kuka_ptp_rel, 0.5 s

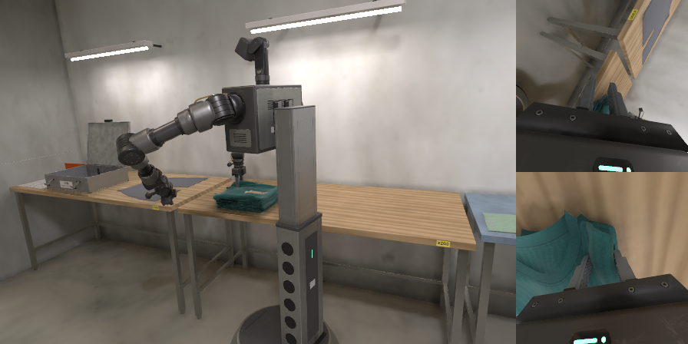R joints 72 34 -107 63 -58 1 -72, 561 -360 80, -1 4 -100, 22 -98 -5, 41. L joints 67 44 -120 95 9 -12 -17, 560 182 134, 53 -59 -61, 40 -46 79, 23. Torso joints 916. Base. Camera -857 1181 646, 62 -76 -23, -78 -62 -6

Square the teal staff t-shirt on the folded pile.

R: PTP_REL {A1 0.03, A2 -0.19, A3 0.23, A4 1.33, A5 -0.21, A6 -1.38, A7 1.24}
R: GRIP(26.0)
